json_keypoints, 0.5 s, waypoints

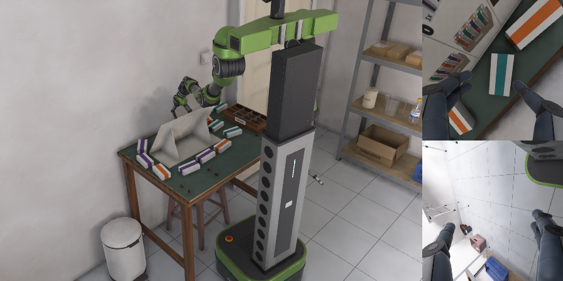R -98 -268 677, -64 -17 -75, 73 18 -66, 126, tips 0 -75 146, 12 74 147, -12 74 147. L 663 136 908, -18 3 -98, 75 64 -12, 69, tips 0 44 145, 12 -43 147, -12 -42 146. Base. Camera -1218 1221 2168, 68 -48 -55, -57 -82 0
{"right": {"points": [-21.9, -247.2, 767.5, -151.6, -280.6, 725.1, -44.7, -254.5, 629.1], "thumb": [0.0, -74.9, 145.6], "index": [11.5, 73.7, 146.7], "middle": [-11.5, 73.7, 146.7]}, "left": {"points": [685.0, 132.3, 1026.0, 696.4, 164.4, 902.6, 629.2, 106.9, 913.6], "thumb": [0.0, 43.6, 145.5], "index": [11.5, -42.7, 146.7], "middle": [-11.5, -42.5, 146.4]}, "base": [0.0, 0.0, 0.000]}

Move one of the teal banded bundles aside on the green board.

{"right": {"points": [-22.0, -247.5, 767.4, -151.7, -280.9, 725.0, -44.7, -254.7, 629.0], "thumb": [0.0, -74.8, 145.6], "index": [11.5, 73.6, 146.8], "middle": [-11.5, 73.6, 146.8]}, "left": {"points": [679.7, 141.5, 978.0, 707.1, 173.7, 857.2, 640.6, 114.2, 859.2], "thumb": [0.0, 43.9, 145.5], "index": [11.5, -42.6, 146.3], "middle": [-11.5, -42.8, 146.4]}, "base": [0.0, -0.1, 0.000]}
